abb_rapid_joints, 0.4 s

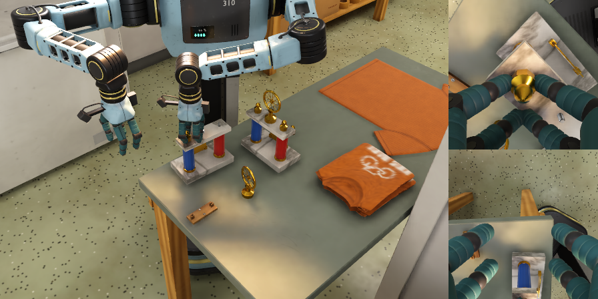R joints 101 67 -95 113 -84 93 16, 436 -282 240, 0 0 -100, -87 -49 0, 49, tips 19 -33 131, 19 33 131, -19 32 131, -19 -32 131. L joints 93 -2 -100 94 -88 80 -102, 347 -101 153, 0 0 -100, -95 31 0, 15, tips 19 15 130, 19 -16 130, -19 -5 131, -19 4 131. Torso joints 754. Base. Camera 1320 -154 985, -73 11 -67, 15 99 0
T_ROB_R: MoveAbsJ [100.7,67.0,-95.1,112.7,-84.4,92.9,16.4], vmax, fine, tool0;
T_ROB_R: g_MoveTo 49.5;
T_ROB_R: Set_thumb [18.8,-33.1,131.4];
T_ROB_R: Set_index [18.6,32.6,131.4];
T_ROB_R: Set_middle [-18.6,32.5,131.2];
T_ROB_R: Set_ring [-18.6,-32.4,131.0];
T_ROB_L: MoveAbsJ [92.6,-1.7,-100.4,94.1,-88.4,79.6,-102.4], vmax, fine, tool0;
T_ROB_L: g_MoveTo 15.0;
T_ROB_L: Set_thumb [19.0,15.3,129.8];
T_ROB_L: Set_index [18.6,-15.9,130.2];
T_ROB_L: Set_middle [-18.6,-5.4,130.7];
T_ROB_L: Set_ring [-18.6,4.4,131.1];
Set_torso [754.0];
Set_base [0.0,0.0,0.0];

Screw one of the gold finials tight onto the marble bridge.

T_ROB_R: MoveAbsJ [100.7,67.0,-95.1,112.8,-84.4,92.9,16.4], vmax, fine, tool0;
T_ROB_R: g_MoveTo 49.9;
T_ROB_R: Set_thumb [18.8,-33.3,131.4];
T_ROB_R: Set_index [18.6,32.4,131.5];
T_ROB_R: Set_middle [-18.6,32.1,131.2];
T_ROB_R: Set_ring [-18.6,-32.2,131.1];
T_ROB_L: MoveAbsJ [92.2,-2.1,-100.0,92.5,-88.3,79.8,-124.8], vmax, fine, tool0;
T_ROB_L: g_MoveTo 0.1;
T_ROB_L: Set_thumb [18.9,-2.0,122.5];
T_ROB_L: Set_index [19.6,13.9,113.3];
T_ROB_L: Set_middle [-18.6,23.5,111.2];
T_ROB_L: Set_ring [-18.6,-26.0,110.4];
Set_base [-0.2,0.0,0.0];
